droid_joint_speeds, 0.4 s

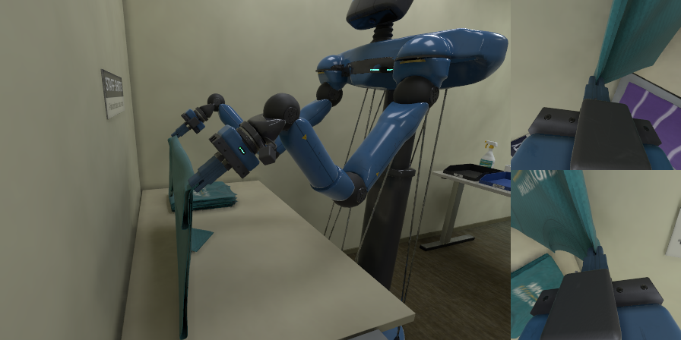R joints 12 39 98 10 -87 -98, 744 -322 403, 78 0 -62, 62 0 78, 4. L joints 12 39 99 10 -87 -98, 743 320 404, 79 -1 -62, -62 0 -79, 3. Torso joints 706. Base. Camera 806 822 571, -33 -90 -27, -94 34 3

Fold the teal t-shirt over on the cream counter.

[0.00, 0.00, 0.00, 0.00, 0.00, 0.00, 1.00, 0.00, 0.00, 0.00, 0.00, 0.00, 0.00, 1.00, 0.090, 0.000, 0.000, 0.000]
